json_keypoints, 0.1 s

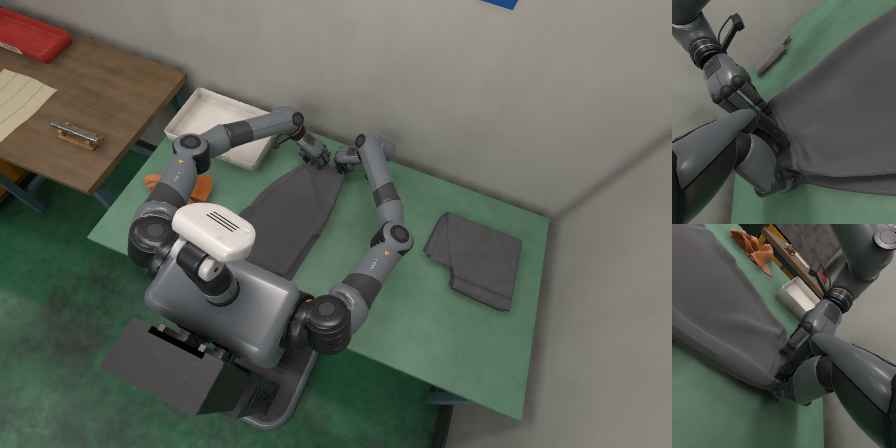R 678 -30 47, 8 6 -99, -4 100 6, 0, tips 16 36 125, 24 52 125, 6 52 127, -13 48 121. L 677 86 20, 7 -7 -100, -3 100 -7, 35, tips 16 -20 123, 26 -72 125, 6 -71 125, -15 -70 121. Base. Camera -66 -240 1162, 43 12 -90, 40 -91 8
{"right": {"points": [668.4, -37.4, 166.1, 678.8, -39.8, 46.2, 678.1, -19.9, 47.4], "thumb": [15.6, 36.2, 125.0], "index": [23.9, 52.0, 125.0], "middle": [5.6, 51.5, 126.6], "ring": [-12.6, 47.6, 121.2]}, "left": {"points": [667.6, 93.7, 139.2, 675.7, 113.2, 17.9, 677.4, 58.3, 21.7], "thumb": [16.3, -20.3, 123.5], "index": [25.8, -72.4, 124.8], "middle": [5.6, -71.4, 124.6], "ring": [-14.7, -70.4, 120.7]}, "base": [0.0, 0.0, 0.000]}

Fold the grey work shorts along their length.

{"right": {"points": [669.5, -37.5, 165.0, 679.7, -40.0, 45.1, 679.0, -20.1, 46.3], "thumb": [21.1, 71.4, 109.5], "index": [22.7, 34.1, 116.8], "middle": [5.6, 38.6, 119.8], "ring": [-12.1, 47.5, 121.2]}, "left": {"points": [668.1, 91.7, 133.5, 675.9, 107.2, 12.5, 677.4, 60.8, 15.6], "thumb": [16.5, -24.0, 123.5], "index": [24.9, -67.0, 124.9], "middle": [5.6, -66.3, 124.6], "ring": [-14.7, -66.4, 120.7]}}
